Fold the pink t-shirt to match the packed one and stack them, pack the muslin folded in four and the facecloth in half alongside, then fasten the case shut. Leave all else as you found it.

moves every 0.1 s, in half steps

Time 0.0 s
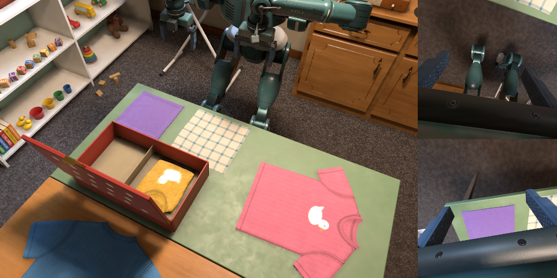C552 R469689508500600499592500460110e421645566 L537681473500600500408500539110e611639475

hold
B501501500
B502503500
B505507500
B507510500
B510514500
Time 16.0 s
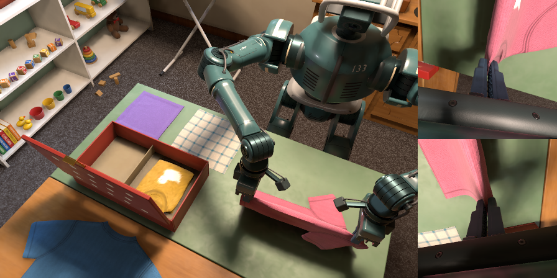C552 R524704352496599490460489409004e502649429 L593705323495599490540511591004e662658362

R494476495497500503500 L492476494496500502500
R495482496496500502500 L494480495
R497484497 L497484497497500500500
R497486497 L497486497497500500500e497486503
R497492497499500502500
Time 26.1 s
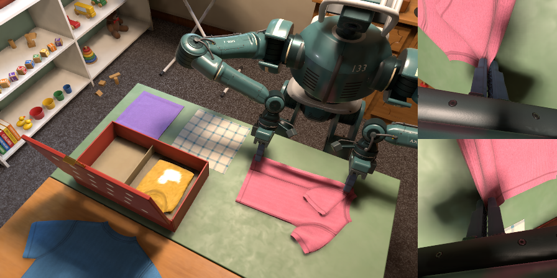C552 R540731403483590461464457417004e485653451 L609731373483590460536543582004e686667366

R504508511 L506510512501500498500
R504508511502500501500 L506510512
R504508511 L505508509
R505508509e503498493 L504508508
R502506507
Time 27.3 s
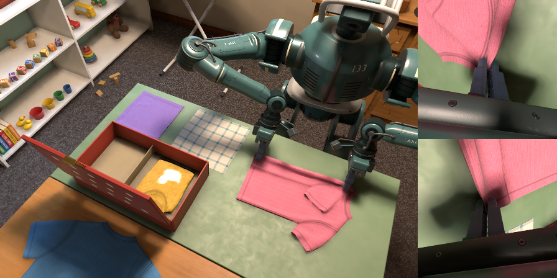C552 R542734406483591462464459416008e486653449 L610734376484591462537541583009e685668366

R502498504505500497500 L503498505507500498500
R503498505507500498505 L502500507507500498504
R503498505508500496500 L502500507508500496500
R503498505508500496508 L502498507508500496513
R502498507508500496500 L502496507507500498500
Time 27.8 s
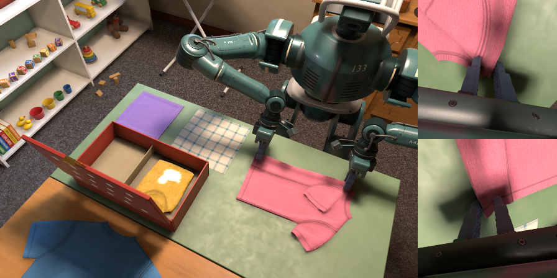C552 R542733408486594468462466414024e485653450 L611733378486594468538534586024e686667366

R504498508508500496508 L504498508508500496508
R504498508508500496500 L505498509508500496500
R504498511509500495509 L504498511509500495509
R504498511509500495500 L504498511511500496500
R504496511511500496506 L504496508511500496506
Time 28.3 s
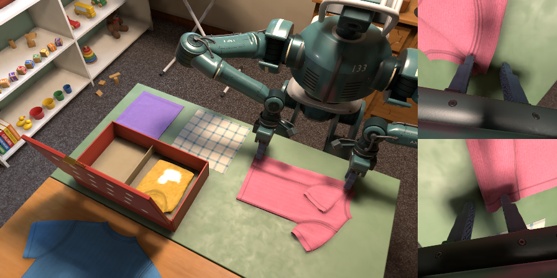C552 R543733410490597476461474412041e485652452 L612733381490597476539526588041e686667366

R504496508510500498500 L505494507508500496500
R503494505507500498500 L503494505507500495500
R502492504505500497500 L502492504505500497500
R500488503504500498500 L500488503504500498500
R502484501504500498500 L502484501504500498500
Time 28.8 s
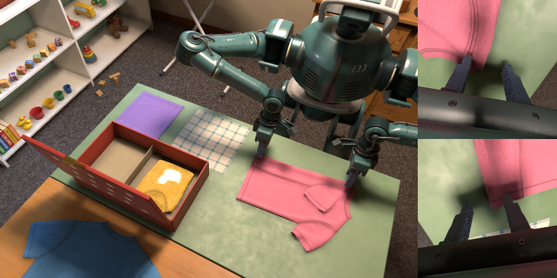C552 R544731412492598482461481410046e485651453 L613731382493598482540519590046e686665366

R502482501504500498500 L500482500
R498482499e502484507 L498482499503500500500
R498480496503500500500 L498480496504500498500
R498476493504500498500 L496476492
R496474489504500498497 L496474489503500500497
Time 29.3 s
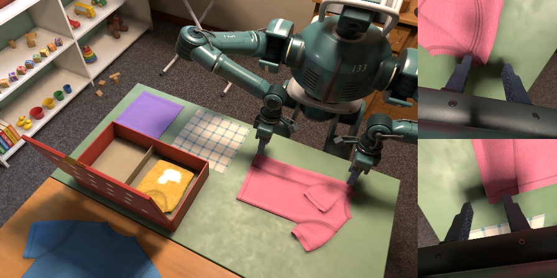C552 R544726411494599485460484410046e485648454 L612726382494599485540516590046e687662367

R493470487 L494472488503500500500
R493472487503500500500 L494472485503500500500e499478504
R496482492 L495482491501500498500e494486501
Le498498499
L500500500
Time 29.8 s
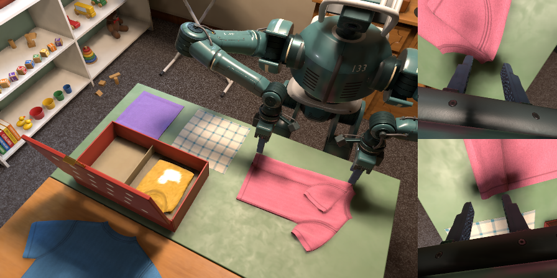C552 R543720409494599487460486409043e485646456 L611720379494599487540514591043e686659367

hold
hold
hold
R498498493 L495498493
R494496488501500498500 L488494486501500498500
R494496485 L484494482
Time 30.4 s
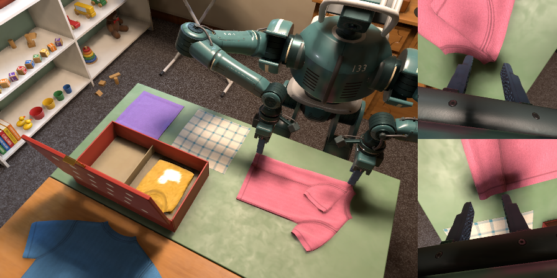C552 R542719407495599488460487409043e485646456 L610719377495599487540514591043e685659367

R493494484 L482494478503500500500
R491494480503500500500 L479492475
R490494474503500500497 L475492470503500500497
R488496470503500500500 L469492465
R485496468503500497500 L466494460501500498500
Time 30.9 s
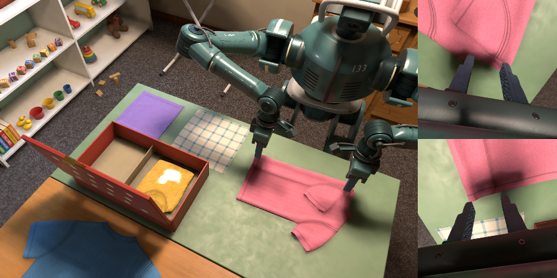C552 R540718401495599490460489409040e486646454 L604717370495599490540511591040e680659365

R483496463503500497500 L461494453504500498500e463492491
R481498459504500498500e508498483 L457496448504500498497
R481498457504500498500 L454496445504500498500
R482500455504500498495 L453498444
R479502455504500498500 L453504444503500500500
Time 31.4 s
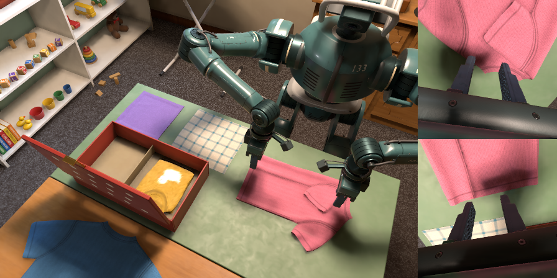C552 R534717390497600494460493409036e488647449 L592716356498600494540507591037e668658362

R479506455504500498500 L454508442504500498500
R481510457504500498500 L455512444
R484514459503500500497 L457514448503500500496
R484514462503500500500 L461516453503500500500
R485514468501500498500 L465518457
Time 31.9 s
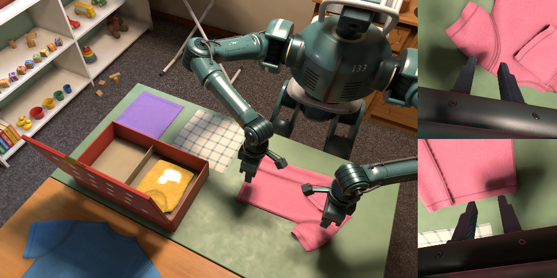C552 R530720379499600498460497408032e491651442 L581719342499600498540502591033e653662361

R487514472501500498500 L469518462501500498500e453506504
R490514477501500498500 L472518467
R492512481501500498500 L477514474500500500500
R493512484501500498497 L482514478
R494510485 L485510480500500500500
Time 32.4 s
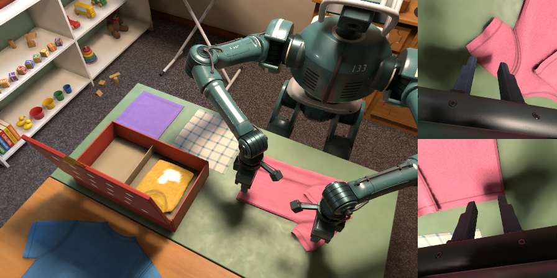C552 R527724373500600499460500408031e492654438 L574723333500600499540501591033e643665362

R494508488502500501500 L487510484
R498504493 L493506492
R500502497500500500500 L498502499500500500500
R500500500
hold
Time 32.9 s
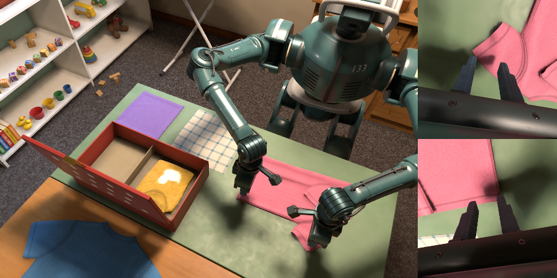C552 R526725371500600500460500408029e493655437 L572725331500600500540500591033e640666363

hold
hold
R500502500 L500502497
R500506500 L500506497
R498512499 L498510499
R500514497 L498514499
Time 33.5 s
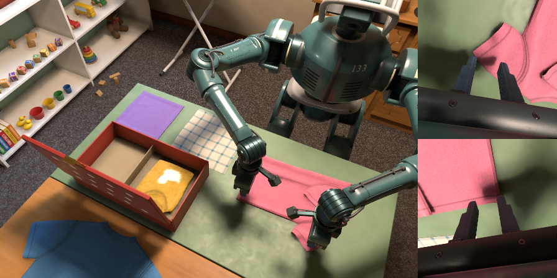C552 R526726371500600500460500408029e493655437 L572726331500600500540500591033e640667363

R500518497 L498518499
R498522499e503502497 L498520499
R498524499 L498524499
R500524497 L500524497
R500524497 L500524497
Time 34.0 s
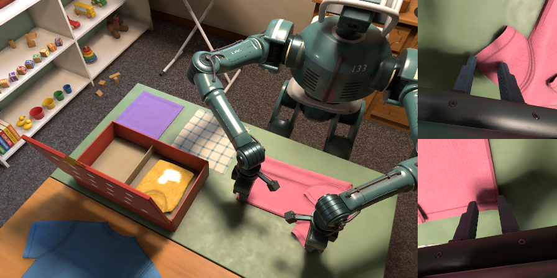C552 R526733370500600500460500408029e494657435 L572732330500600500540500591033e639670363

R498522496 L498522499
R498518496 L498518499
R498516499 L498514499500500500497
R500512500 L498512499
R500508500 L498510499
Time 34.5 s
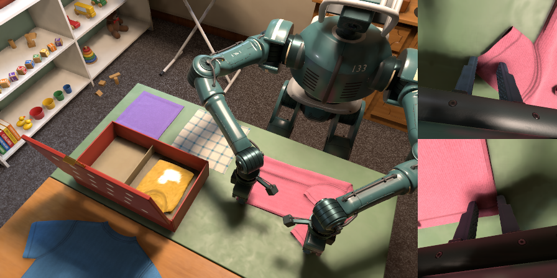C552 R525737370500600500460500408029e494660434 L571736330500600500540500592030e638672363

hold
hold
R502504501500500500495 L502504501500500500496
R503504503500500500490 L502504504500500500490
R502502504 L503504505
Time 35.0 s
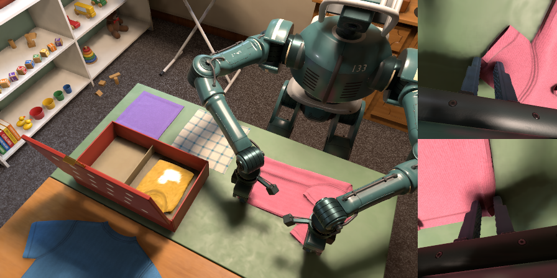C552 R526737370500600500460500408019e494660434 L571736330500600499540500592020e638673363

R500502503500500500497 L502504504500500500497
R502504504 L502504504
R502504504500500500496 L503504505502500501494
R501502506 L503504505
R501504506500500500493 L503504505501500498495
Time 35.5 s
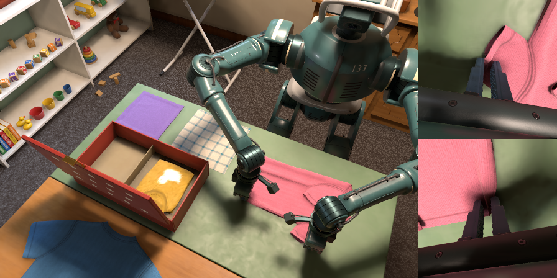C552 R526737371500600500460500408009e494659435 L572736332499600500540500591008e640672362

R502504507500500500494 L505504507
R502504507 L504504508500500500495
R501504506500500500495 L503504505
R501504506 L502504504e501494498
hold
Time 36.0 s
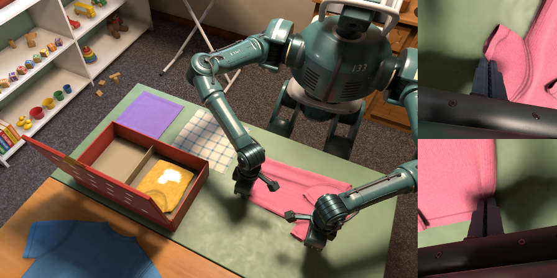C552 R527737372500600499460499408003e493659436 L572736333500600500540501591002e641672362

hold
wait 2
R499500502 L502498501
R499498502 L502492501
R500496500499500502500 L502486501
R500494500 L502482501497500500500
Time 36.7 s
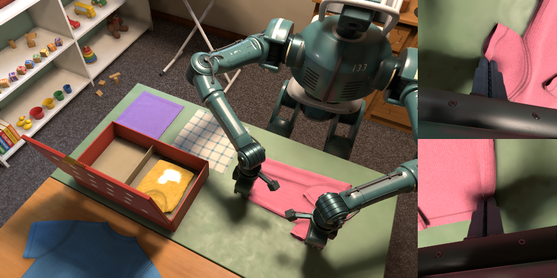C552 R527736373499600499460499408003e493658436 L573734333500600500540500591002e641671362

R502494501 L500482503
R502492501497502500500 L500482503
R500492500 L502480504499500502500
R499492502496500502500 L503478505496500502500
R500490503 L503476505
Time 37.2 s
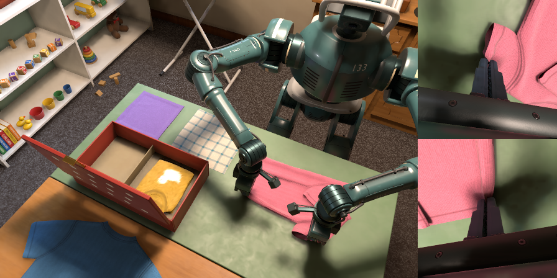C552 R527734373499600497460496409003e492657437 L573729334499600497541503591002e644668362

R500490503496500502500 L503476505497500500500
R502490501496500502500 L504474508
R500490503496500502500 L506474512496500502500
R502490504496500502500 L506472515
R503490505496500502500 L508470519496500502500e520478501
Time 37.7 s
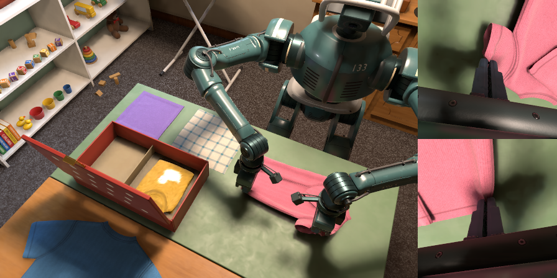C552 R527731374497600493460492409003e491655439 L575721337498600494540507591002e647664361

R503490505495500503500 L511472524496500502500e524474502
R502490507493500502500 L513472528496500502500
R504490508493500502500 L515474530496500502500
R504492508493500502500 L515478532496500502500
R502492510495500503500 L517480537496500502500
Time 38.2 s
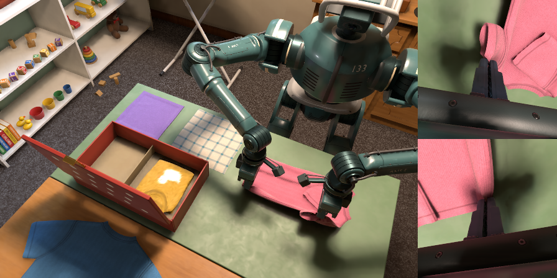C552 R528729376495599487460486409003e490654442 L578715346495599489540512591002e654658362

R504494511495500503500 L519484541496500502500
R506494512495500503500 L519486543496500502500
R506496512493500502500 L519490543496500502500
R504498511493500502500 L521498545496500502500
R504502511493500502500 L521504545495500503500e523490503
